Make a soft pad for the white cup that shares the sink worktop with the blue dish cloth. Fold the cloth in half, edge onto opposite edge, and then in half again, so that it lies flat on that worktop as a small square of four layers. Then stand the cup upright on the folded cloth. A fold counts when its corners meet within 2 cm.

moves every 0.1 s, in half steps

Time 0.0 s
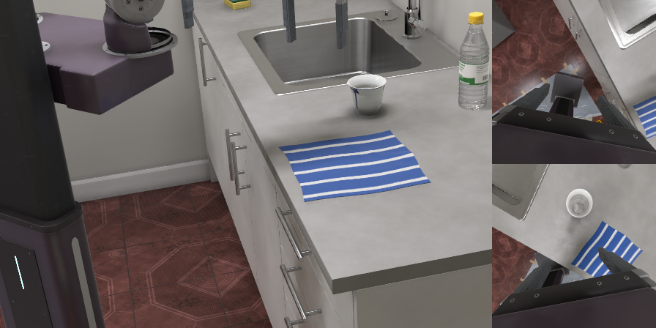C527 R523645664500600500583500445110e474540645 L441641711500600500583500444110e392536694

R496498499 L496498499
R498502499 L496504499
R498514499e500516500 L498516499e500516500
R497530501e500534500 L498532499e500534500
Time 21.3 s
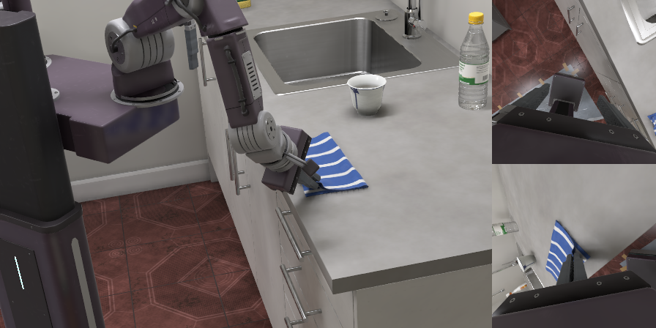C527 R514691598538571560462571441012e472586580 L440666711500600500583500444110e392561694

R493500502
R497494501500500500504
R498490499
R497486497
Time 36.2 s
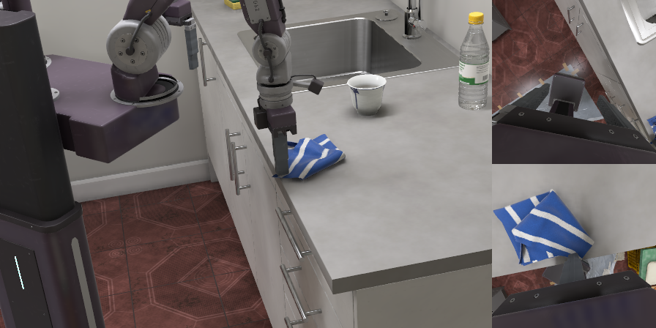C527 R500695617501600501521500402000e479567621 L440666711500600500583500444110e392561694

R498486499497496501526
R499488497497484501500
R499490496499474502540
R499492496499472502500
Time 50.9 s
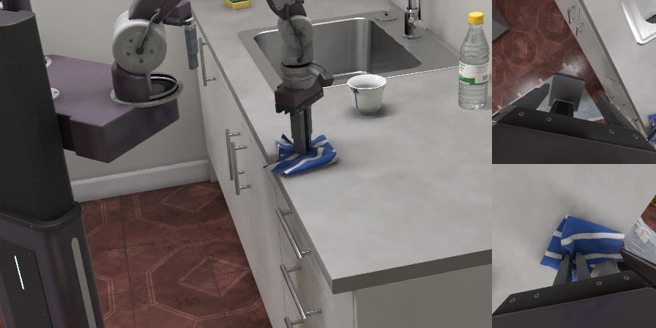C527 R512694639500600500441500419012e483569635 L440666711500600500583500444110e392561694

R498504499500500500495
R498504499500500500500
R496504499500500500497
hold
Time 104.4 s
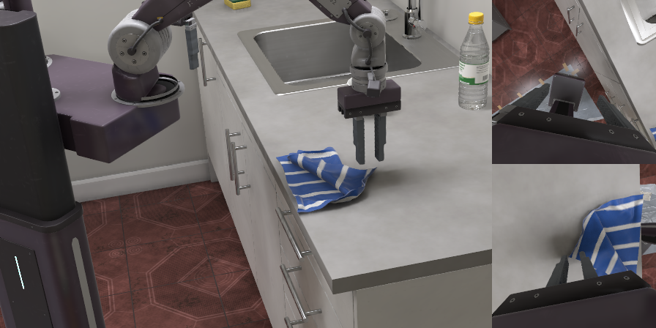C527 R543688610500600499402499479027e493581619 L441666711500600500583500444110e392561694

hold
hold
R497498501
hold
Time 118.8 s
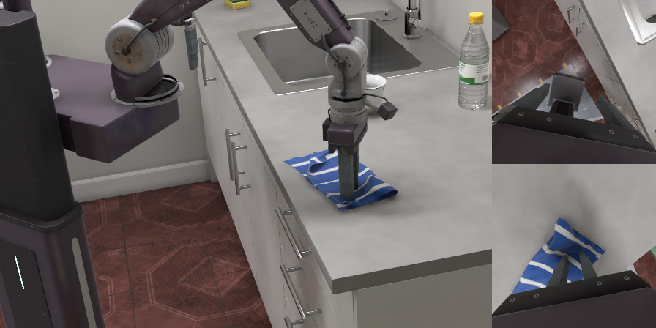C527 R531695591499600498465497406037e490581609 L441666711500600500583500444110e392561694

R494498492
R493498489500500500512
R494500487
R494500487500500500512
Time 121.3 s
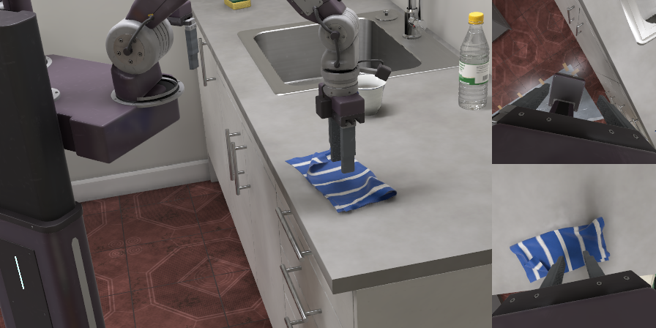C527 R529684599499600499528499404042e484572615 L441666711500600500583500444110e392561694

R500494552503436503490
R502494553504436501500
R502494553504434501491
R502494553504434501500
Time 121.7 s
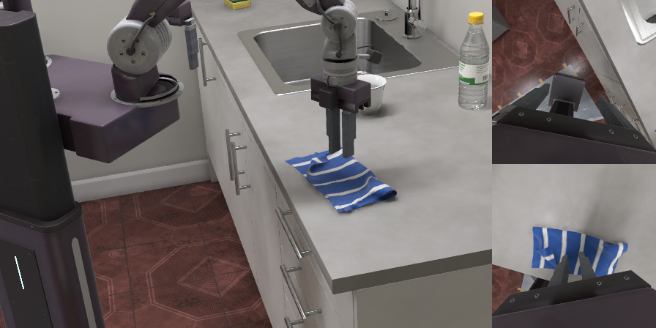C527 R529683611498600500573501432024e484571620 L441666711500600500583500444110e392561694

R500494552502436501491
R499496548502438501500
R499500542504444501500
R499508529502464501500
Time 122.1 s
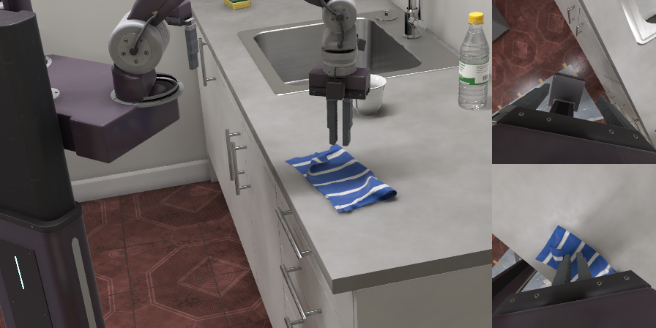C527 R530682622497600500596503471015e485571625 L441666711500600500583500444110e392561694

R499514516502484501500
R498512506
hold
hold
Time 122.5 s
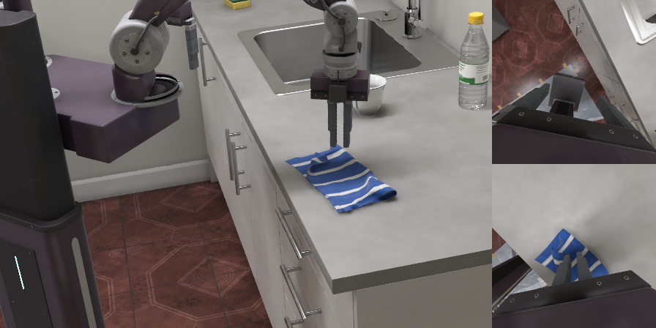C527 R530685624496600500597504478015e486572626 L441666711500600500583500444110e392561694

hold
R497508503
R497520503
R497530503499500497500
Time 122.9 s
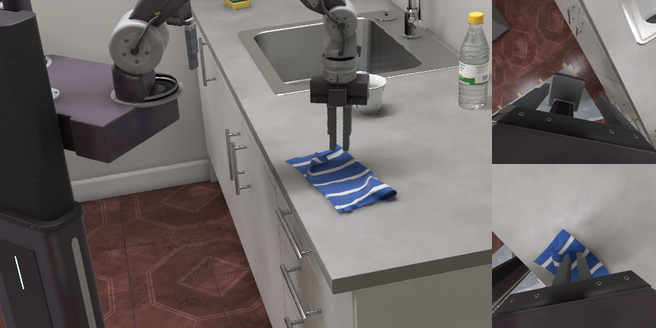C527 R530688624497600500597503478015e487573626 L441666711500600500583500444110e392561694

R497532503
R495530503501498498500
R496522501
R498510499
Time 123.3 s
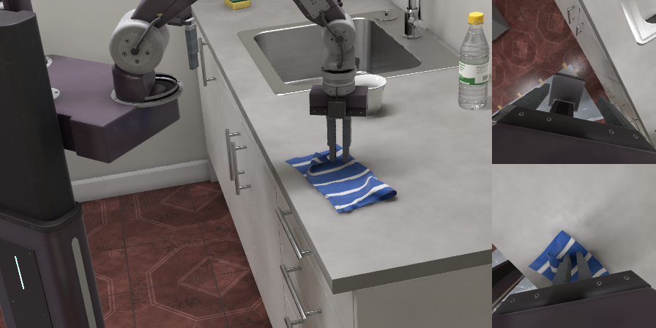C527 R529694624497600500598503479015e490576626 L441666711500600500583500444110e392561694

R498502499
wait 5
R498500499
R498502499
R496502501500500500512
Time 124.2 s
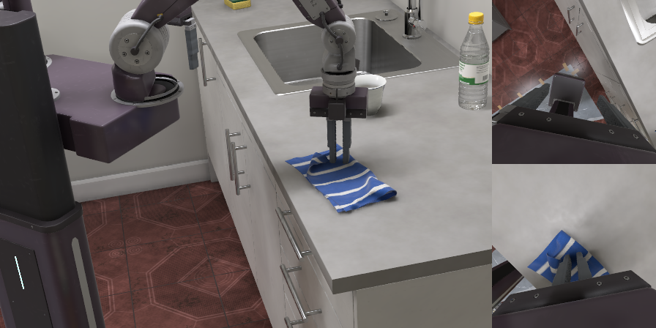C527 R529694624498600500598502479015e490577626 L441666711500600500583500444110e392561694

R493502502
R489500503500500500513
R484500503
R484502503500500500512
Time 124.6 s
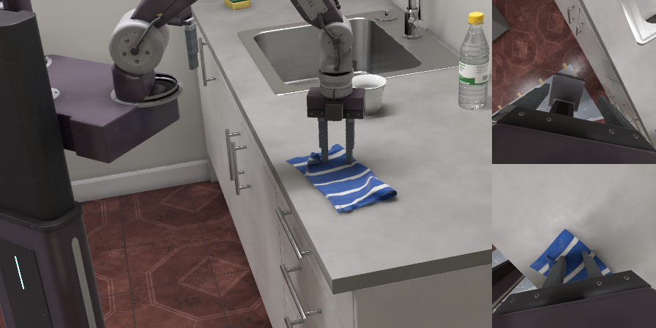C527 R528695625498600500598502479038e490576627 L441666711500600500583500444110e392561694

R484500503
R484500503500500500512
R482500503
R484502503500500500512
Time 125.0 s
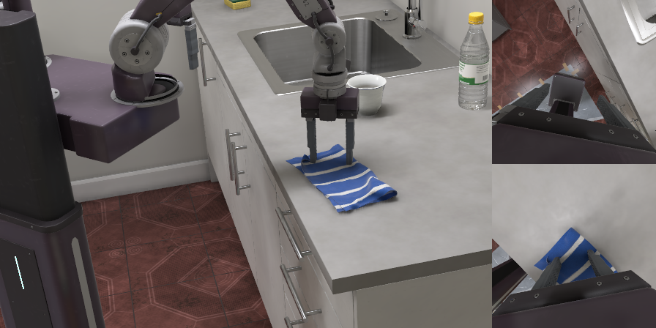C527 R525695625498600500598502479062e489575627 L441666711500600500583500444110e392561694

R482500503
R482500503499500502512
R484500503
R484502503501502503512
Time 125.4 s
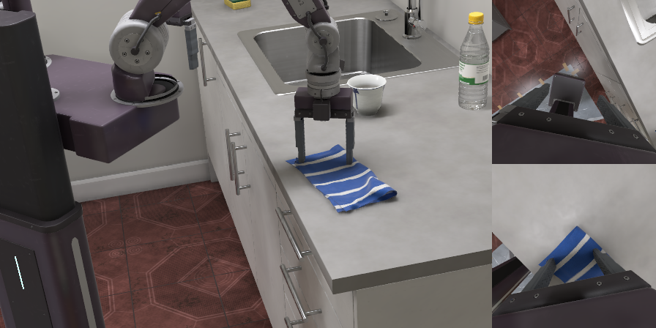C527 R522695626498600500598501479086e488574627 L441666711500600500583500444110e392561694

R482500505
R482500505499500502511
R480502504
R484502503
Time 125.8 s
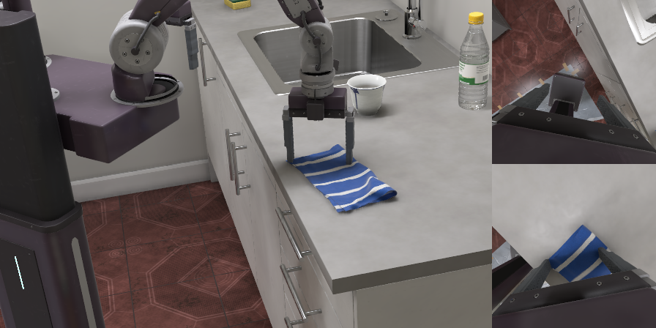C527 R519695627499600500598501478110e486572628 L441666711500600500583500444110e392561694

R489500503
R494500500501500503500
hold
hold
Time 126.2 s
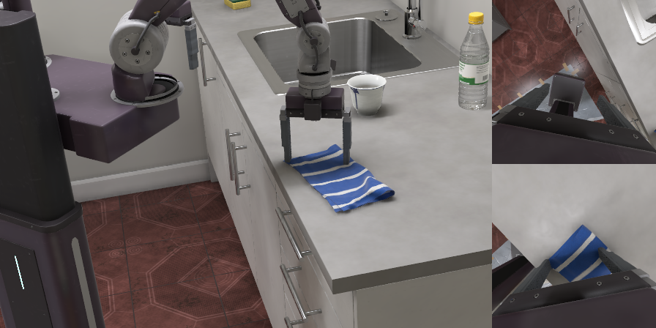C527 R518695627498600500598502478110e486572628 L441666711500600500583500444110e392561694

R497488501500500500500
R498476499500500500490
R504460487500504500500
R512450470500508500460
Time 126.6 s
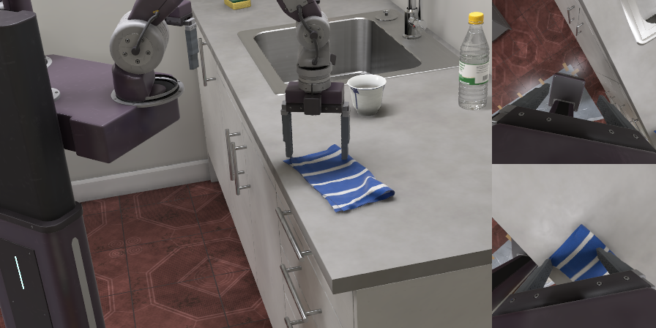C527 R518690626498600500597502477100e483570627 L441666711500600500583500444110e392561694

R525460443500516500468
R535480419499522497465
R541492406499524497500
R541496406497524495476
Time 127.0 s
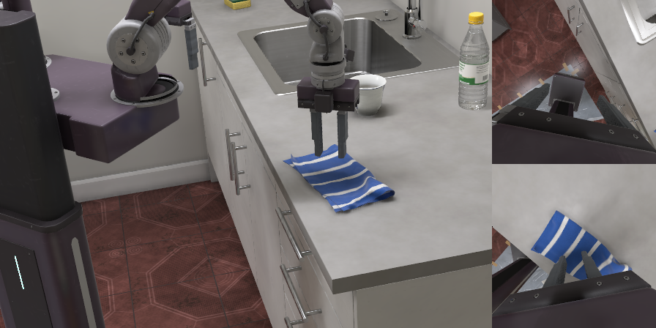C527 R525685611500600500593501464036e483570620 L441666711500600500583500444110e392561694

R536506417497522495500
R528520433497518497500
R516532463496512499500
R504540487
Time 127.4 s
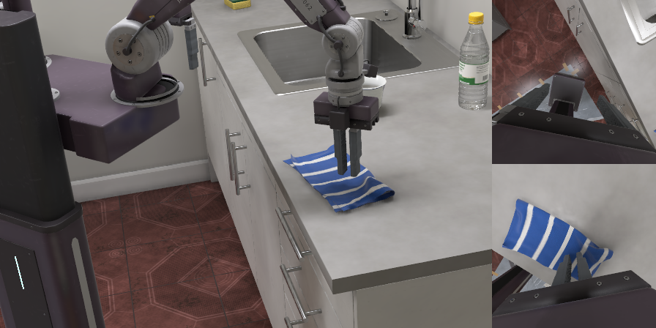C527 R532689597501600500588499452014e487576612 L440666711500600500583500444110e392561694

R500536500499500497500
R497526501
R497512501
hold
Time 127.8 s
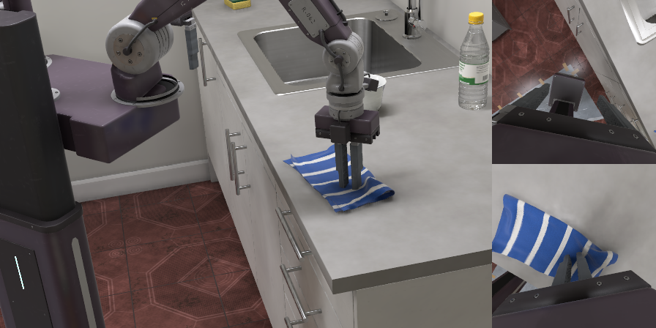C527 R532694597502600499588498452014e489579611 L441666711500600500583500444110e392561694

hold
hold
R498500499
R498502499
hold
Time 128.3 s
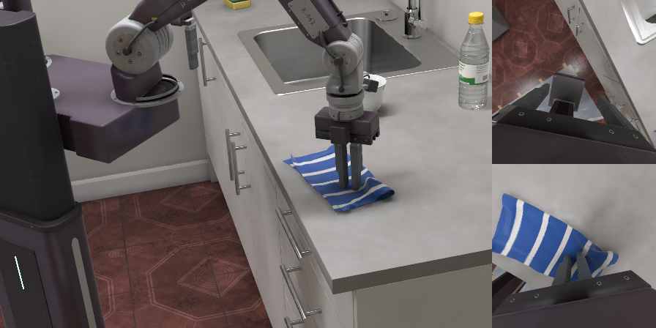C527 R532695597502600499588498452015e490579611 L441666711500600500583500444110e392561694

R498502499500500500511
R501502498
R505502497500500500521
R508500496
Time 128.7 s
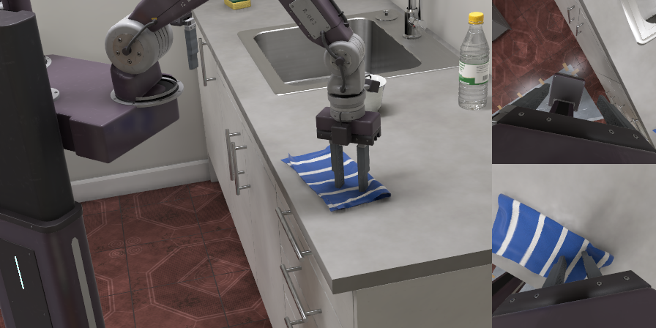C527 R533695597502600499588498452037e490580611 L440666711500600500583500444110e392561694

R510500495500500500511
R511502493
R511500493498500499510
R510500495
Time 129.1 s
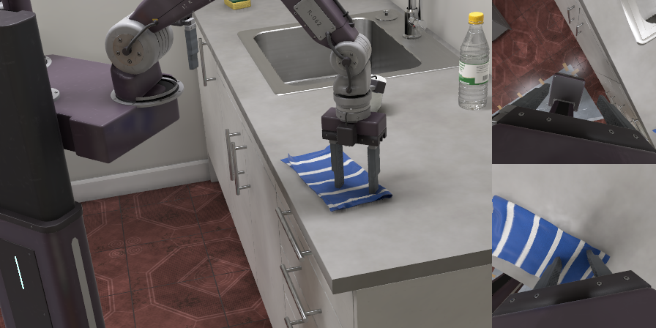C527 R535695595501600499588499452058e491582611 L440666711500600500583500444110e392561694

R510500495499500497511
R511500493
R511502493501500498511
R511502493
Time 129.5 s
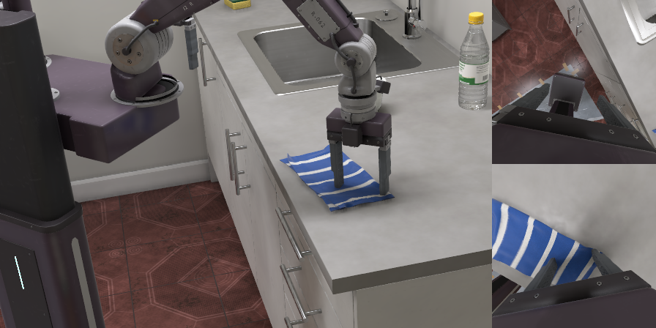C527 R537695594501600499588499452080e492583610 L440666711500600500583500444110e392561694

R511500493500500500510
R513500494
R513500494499500497511
R513500494
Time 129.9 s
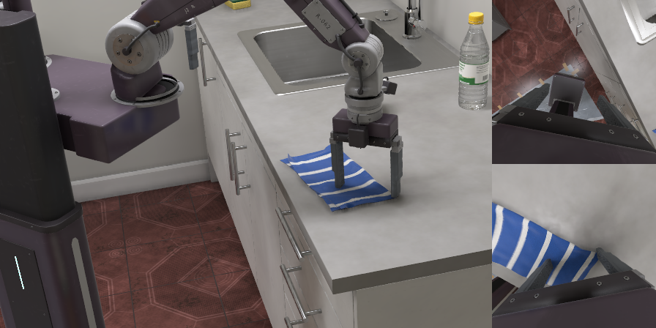C527 R540695593501600499588499452102e493585609 L441666711500600500583500444110e392561694

R511502493
R508502496
hold
hold
hold
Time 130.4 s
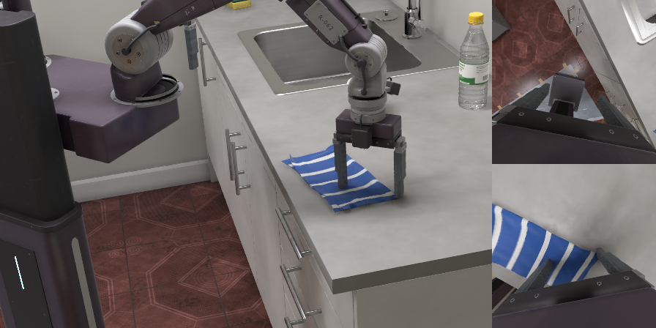C527 R541695592501600500588499452102e494586609 L440666711500600500583500444110e392561694

R500488500
R501478498499502497495
R496466494498512499500
R486462491500524500483
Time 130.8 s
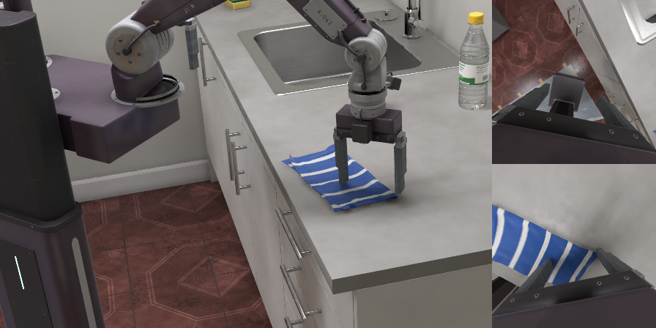C527 R541692592502600499587498451102e492584609 L441666711500600500583500444110e392561694

R483470486500542500500
R482484484500556500488
R481494481502562501500
R479498480502564501487
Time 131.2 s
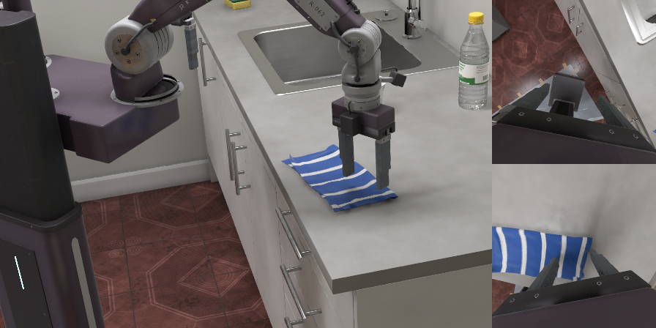C527 R538687588501600499562498422073e489581608 L440666711500600500583500444110e392561694

R477498480500566500500
R478496478500566500488
R477496480501564498500
R477498480501564498488
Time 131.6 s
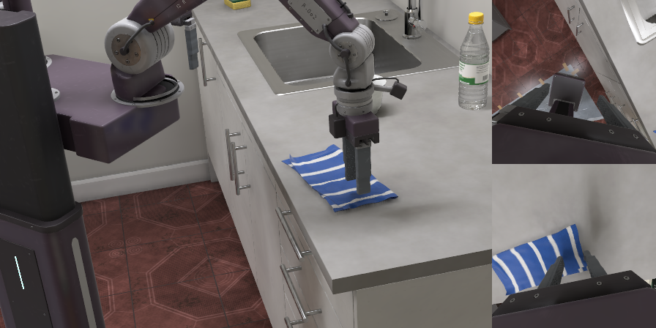C527 R533687583501600499519499402048e487579605 L441666711500600500583500444110e392561694

R479500480502564501500
R481502481502562501492
R482508484500554500500
R485516487500542500500
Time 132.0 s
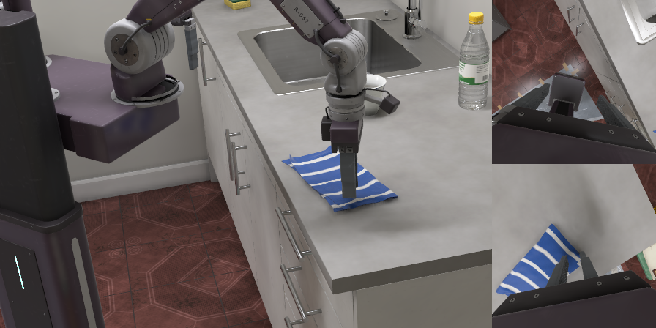C527 R530688579501600499475500403028e485579603 L441666711500600500583500444110e392561694

R490522492500524500500
R494524498
R498514499
hold
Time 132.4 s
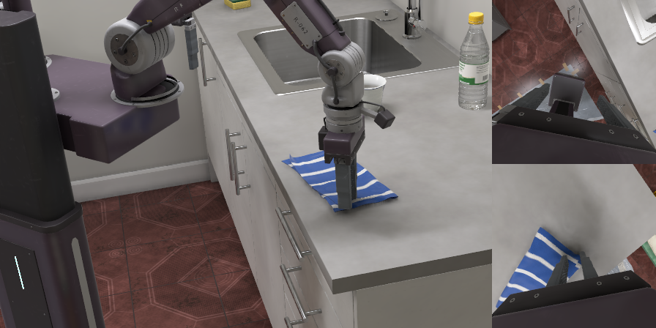C527 R529693578501600500465500406028e487581601 L441666711500600500583500444110e392561694

R497498501500500500500
hold
hold
R497502501
R497506501
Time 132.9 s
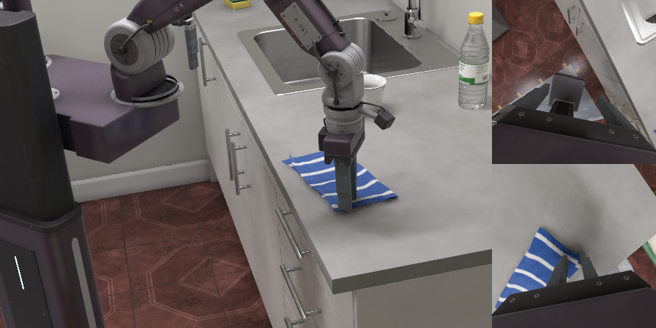C527 R528693578501600500465500406028e487581601 L440666711500600500583500444110e392561694

R496508501501500503500
R497508501
R497508501
R497508501
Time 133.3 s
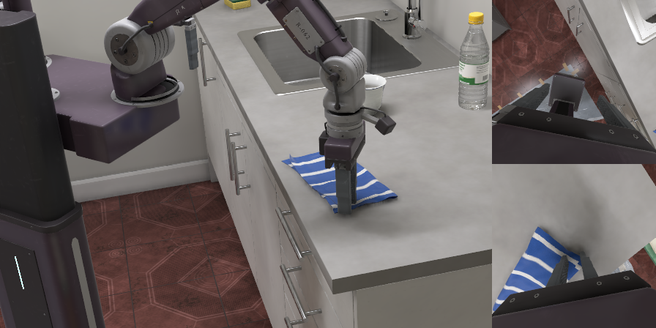C527 R528695578500600500465500406028e488583601 L441666711500600500583500444110e392561694

R497510501
R497498501
hold
hold
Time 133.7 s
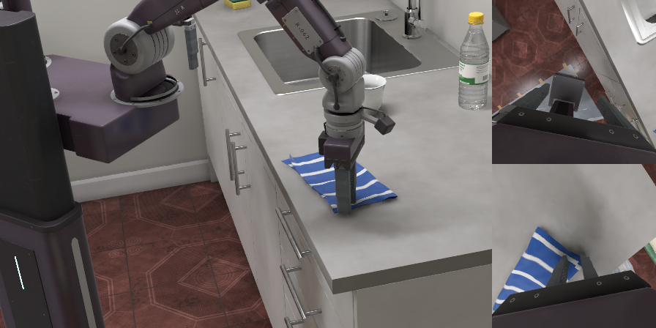C527 R528695578500600500465500406028e488583601 L441666711500600500583500444110e392561694

hold
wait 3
R499502502
R499502502500500500492
R497502501
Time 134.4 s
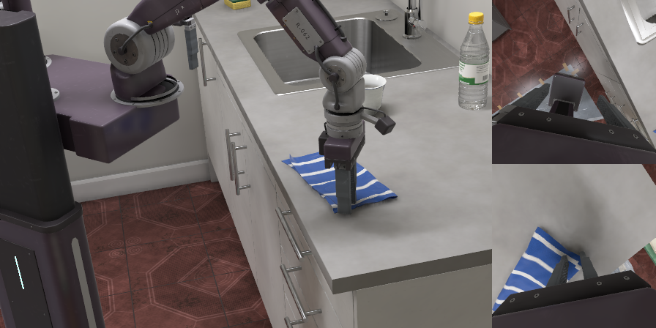C527 R528695578500600500465500406026e488583601 L440666711500600500583500444110e392561694

hold
R498504499500500500492
hold
R498504499500500500495
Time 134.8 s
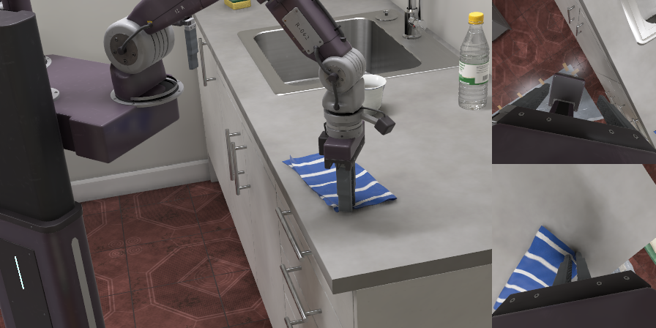C527 R528695578500600500465500406012e488583601 L440666711500600500583500444110e392561694

hold
R497502501500500500497
hold
hold
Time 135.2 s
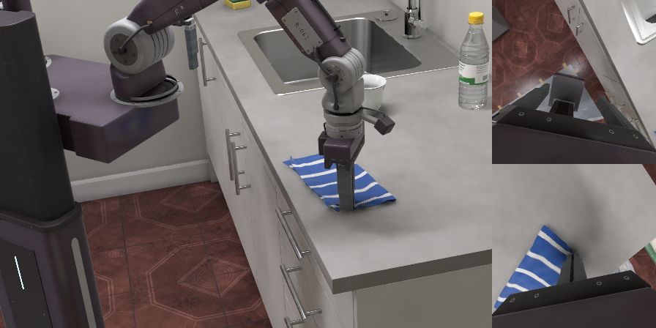C527 R528695578500600500465500406003e487583601 L440666711500600500583500444110e392561694

R497504501
R497504501500498500497
hold
hold
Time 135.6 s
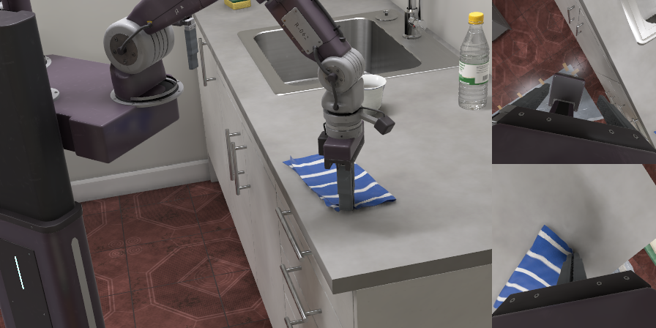C527 R528695578500600500466500406003e487583601 L440666711500600500583500444110e392561694

R503488505499502502500
R506478508
R514462515
R519450519
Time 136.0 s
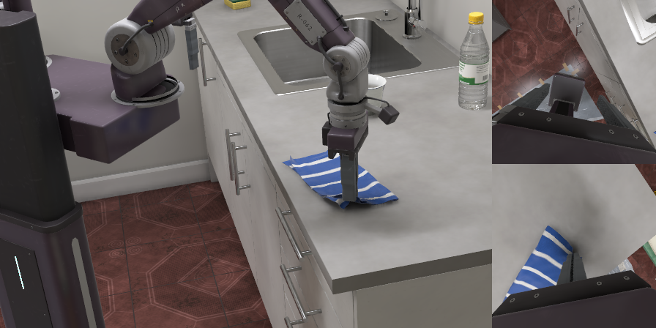C527 R531690580500600500465500406002e487581602 L441666711500600500583500444110e392561694

R517454518
R515468513
R508482507500500500500
hold
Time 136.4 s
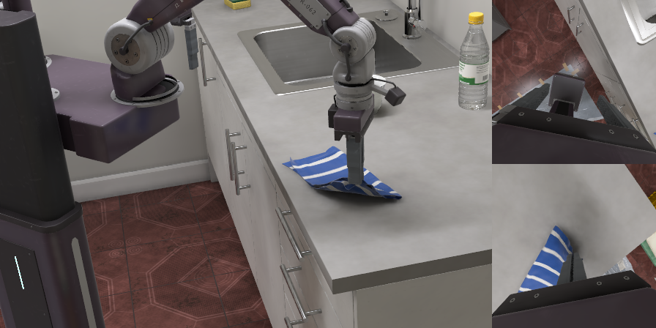C527 R533684583499600500465500406002e486579605 L441666711500600500583500444110e392561694

hold
hold
R492506498
R488512492
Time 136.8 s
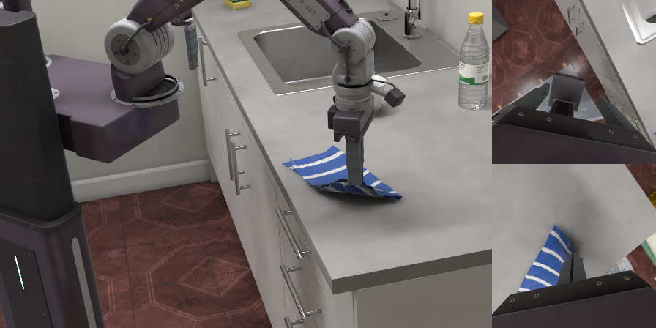C527 R533685582500600500465500406002e486579605 L440666711500600500583500444110e392561694

R482522486
R477530482498500499500
R478534482496500501500
R483530486496500501500
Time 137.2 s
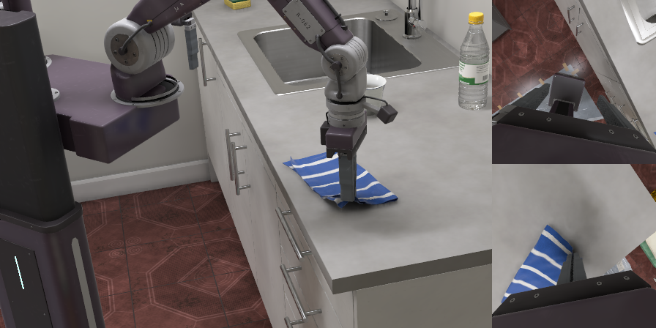C527 R529691579499600499465499406002e487580602 L440666711500600500583500444110e392561694

R490522492
R494514498498500499500
R497506501
hold
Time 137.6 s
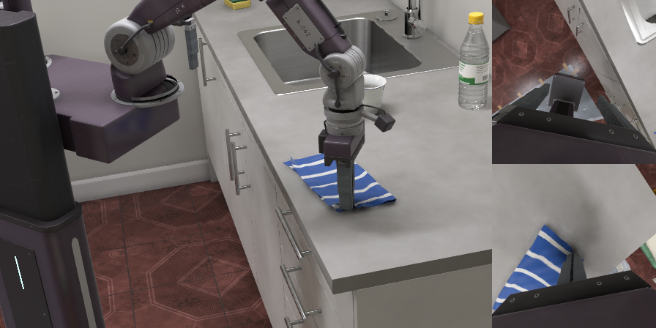C527 R528694578499600497465497406002e487582602 L441666711500600500583500444110e392561694

hold
hold
hold
hold
R500498500
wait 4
R497500501
R497502501
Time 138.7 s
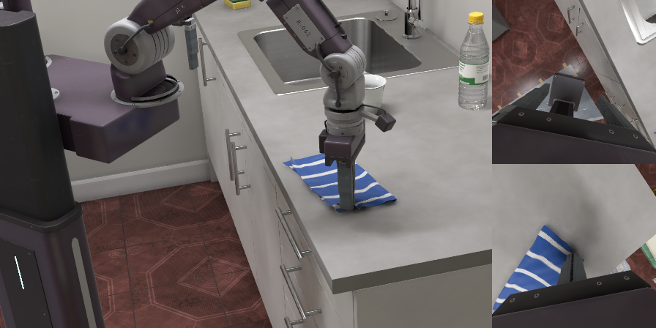C527 R528694578499600497465497406002e488582602 L440666711500600500583500444110e392561694

hold
R498500499500500500510
R497500497500500500507
R496500494500500500517
